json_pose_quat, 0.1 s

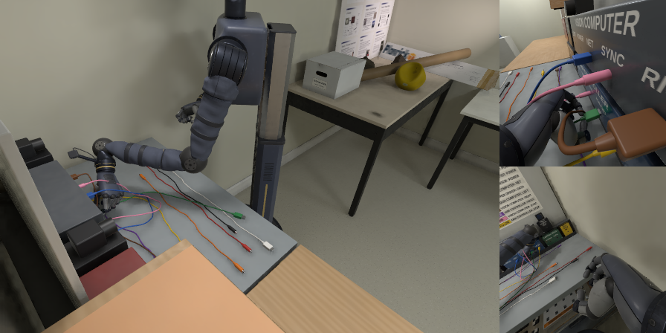R 253 -147 103, 0 87 -50, 100 1 0, 13, tips 17 27 107, 17 67 108, 6 43 74, -10 40 66, -21 39 59. L 480 387 49, 30 41 -86, 70 -71 -9, 4, tips 16 -32 108, 18 -57 110, 6 -45 62, -10 -43 56, -22 -42 51. Base. Camera 58 1108 786, -7 -80 -59, -100 4 6
{"right": {"position": [0.253, -0.147, 0.103], "rotation": [0.353, -0.610, -0.615, -0.354], "gripper": 0.013, "thumb": [0.017, 0.027, 0.107], "index": [0.017, 0.067, 0.108], "middle": [0.006, 0.043, 0.074], "ring": [-0.010, 0.040, 0.066], "little": [-0.021, 0.039, 0.059]}, "left": {"position": [0.480, 0.387, 0.049], "rotation": [0.138, -0.898, -0.353, -0.223], "gripper": 0.004, "thumb": [0.016, -0.032, 0.108], "index": [0.018, -0.057, 0.110], "middle": [0.006, -0.045, 0.062], "ring": [-0.010, -0.043, 0.056], "little": [-0.022, -0.042, 0.051]}, "base": [0.000, 0.000, 0.000]}

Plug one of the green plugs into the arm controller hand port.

{"right": {"position": [0.254, -0.146, 0.102], "rotation": [0.353, -0.611, -0.615, -0.353], "index": [0.018, 0.068, 0.108], "middle": [0.006, 0.044, 0.074]}, "left": {"position": [0.486, 0.393, 0.049], "rotation": [0.138, -0.898, -0.353, -0.225], "gripper": 0.000, "thumb": [0.019, -0.047, 0.099], "index": [0.022, -0.038, 0.097], "ring": [-0.011, -0.043, 0.056], "little": [-0.021, -0.041, 0.051]}}
